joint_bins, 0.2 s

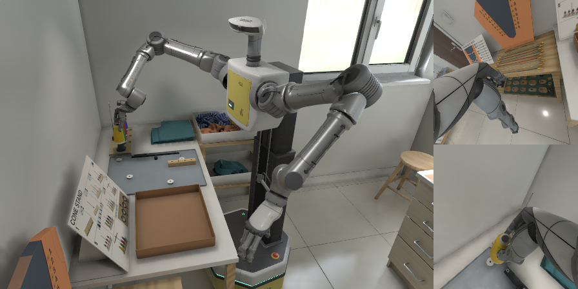R joints 96 67 -116 102 -122 69 -30, 638 -389 211, 34 7 -94, 22 -98 0, 24, tips 14 21 134, 16 74 135, 7 48 68, -11 46 61. L joints 35 122 -77 111 -113 15 -124, 378 618 213, 0 0 -100, -92 -40 0, 104, tips 9 10 133, 25 -112 135, 6 -113 135, -11 -113 131. Torso joints 771. Base. Camera 784 1187 948, -37 -79 -49, -91 42 2

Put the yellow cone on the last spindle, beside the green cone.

137 149 127 130 133 124 106 21 128 128 128 128 128 128 128 128 128 128 128 128 128 128 128 128 128 128 128 255 128 128 128 128 128 128 128 128 128 128 128 128 128 128 128 128
